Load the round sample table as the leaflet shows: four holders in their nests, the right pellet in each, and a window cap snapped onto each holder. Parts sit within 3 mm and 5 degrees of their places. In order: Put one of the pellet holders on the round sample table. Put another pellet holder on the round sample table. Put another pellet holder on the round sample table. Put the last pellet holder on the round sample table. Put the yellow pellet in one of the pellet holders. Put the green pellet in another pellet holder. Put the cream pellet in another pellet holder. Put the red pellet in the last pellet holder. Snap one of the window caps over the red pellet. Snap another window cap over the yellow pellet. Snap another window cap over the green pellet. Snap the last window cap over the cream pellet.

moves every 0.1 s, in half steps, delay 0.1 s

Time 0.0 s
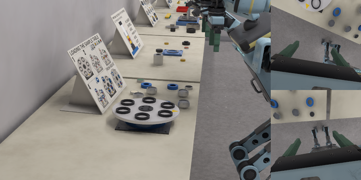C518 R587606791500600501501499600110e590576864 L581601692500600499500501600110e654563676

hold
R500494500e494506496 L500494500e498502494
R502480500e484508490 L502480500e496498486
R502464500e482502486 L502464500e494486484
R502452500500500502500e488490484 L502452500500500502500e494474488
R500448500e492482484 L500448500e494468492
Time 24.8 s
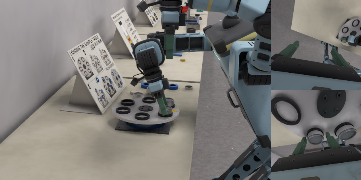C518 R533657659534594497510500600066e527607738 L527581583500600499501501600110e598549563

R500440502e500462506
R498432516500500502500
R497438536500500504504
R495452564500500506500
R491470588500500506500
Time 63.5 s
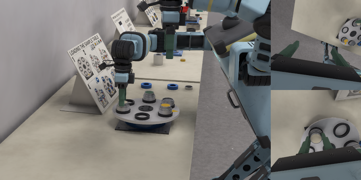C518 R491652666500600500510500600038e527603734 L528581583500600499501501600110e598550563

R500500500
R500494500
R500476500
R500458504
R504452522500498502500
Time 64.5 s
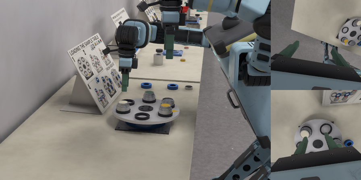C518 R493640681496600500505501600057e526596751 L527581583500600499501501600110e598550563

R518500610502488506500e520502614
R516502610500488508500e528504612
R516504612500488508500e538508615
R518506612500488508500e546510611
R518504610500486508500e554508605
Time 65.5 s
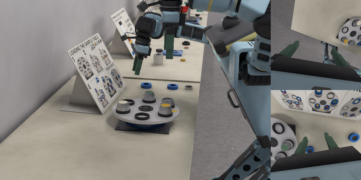C518 R503641740480598496482501598057e550601810 L528581583500600499501501600110e598550563

R522500608498488508500e601502570
R522498608498490508500
R524500608498490508500
R524504608498488508500
R524504608498490508500
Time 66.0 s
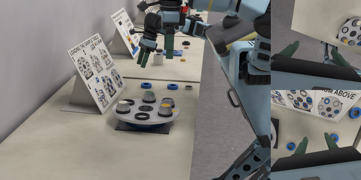C518 R509640769473596491471501596057e578603828 L528581583500600499501501600110e598549563

R524504606500492506500
R524508604500492504500
R522512598500494504500
R519514578
R513514554500498502500e536504503
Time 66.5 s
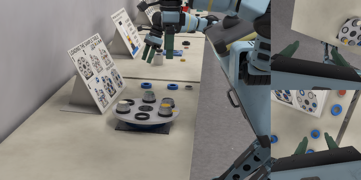C518 R516642798469594488463500593057e604603834 L528581583500600499501501600110e598549563

R506510528e516506502
R502504508500500500500e504504502
hold
hold
R476502506
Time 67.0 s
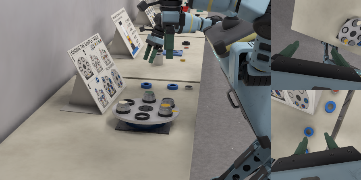C518 R518644805468594487463500593057e609604834 L528581583500600499501501600110e598550563

R452504513
R428512523
R413522535
R409532545
R413540549
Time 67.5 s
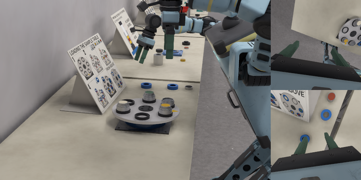C518 R503647810468594487463500593057e596605833 L527581583500600499501501600110e598550563

R413544547e422510479
R409544541e416508473
R402538528e407508462
R398530514
R398516498
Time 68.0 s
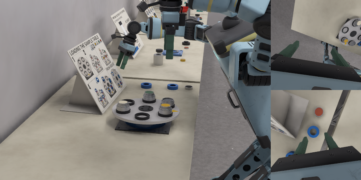C518 R479658821469594487462501593057e574608826 L528582583500600499501501600110e598550563

R404512488
R424512489
R448516493
R472512498
hold
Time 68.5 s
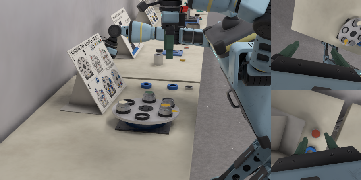C518 R457663819469594487462500593057e550610810 L527581583500600499501501600110e598550563

hold
hold
R496516496
R494534494
R496542494
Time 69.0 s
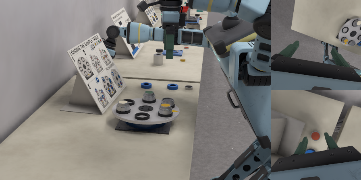C518 R456664819468594488463500593057e549611808 L528581583500600499501501600110e598550563

R498540498
R498528498
R500514498500500500460
R500504500500500500460
R500504502500500500460
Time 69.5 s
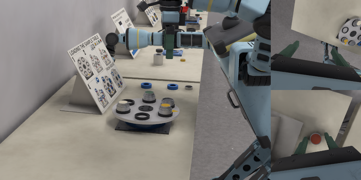C518 R455673818468594487463500593057e548615806 L527581583500600499501501600110e598550563

R500502500500500500460
R500502500500500500490
R500502500500500500490
R500502500500500500490
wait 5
R500476500
R504452500
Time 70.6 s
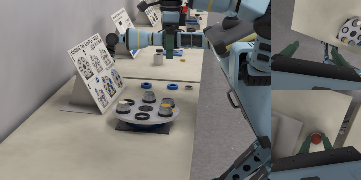C518 R455673818468594487463500593038e547615806 L528581583500600499501501600110e598550563

R520442500e527468532
R540452503
R564460513
R582464523
R588462529
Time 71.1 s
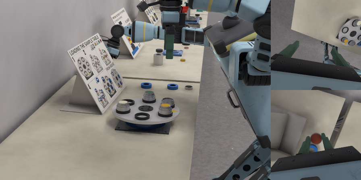C518 R463661819468594488463499593038e558609816 L527581583500600499501501600110e598550563

R590462529
R592464520
R594466506
R592470484
R589474465
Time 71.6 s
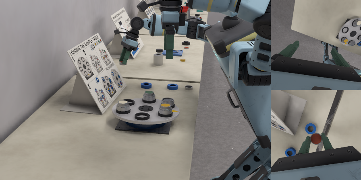C518 R487651825468594488463499593038e582606830 L527581583500600499501501600110e598550563

R583476449
R577476439
R571476435
R563480439
R549492453
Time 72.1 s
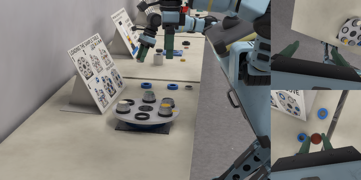C518 R509645811468594488463499593038e602604834 L528581583500600499501501600110e598550563

R534504471
R518508486
hold
hold
R500498500
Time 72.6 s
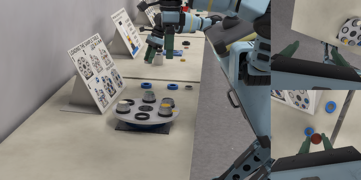C518 R517645804468594487463500593038e608603834 L528581583500600499501501600110e598550563

hold
hold
R502498478
R507494452500498500500
R511492426500494500500
R512492408500492500500
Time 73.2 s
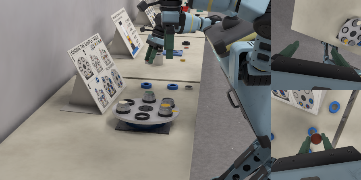C518 R518644798468594487462500592038e607603834 L527581583500600499501501600110e598550563

R514496398500490498500
R514498394500490498500
R512500394498490500500e438500493
R512504394498488500500e432496489
R514502394500488500500e422496483
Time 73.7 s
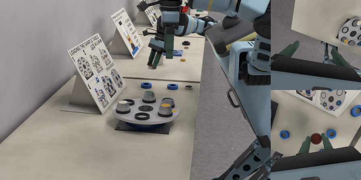C518 R522643770470594484454500589038e595604833 L528581583500600499501501600110e598549563

R516502394500488500500e416496475
R514500396500488500500
R514498394498488500500
R516500394498488500500
R518496394500488500500e401492440
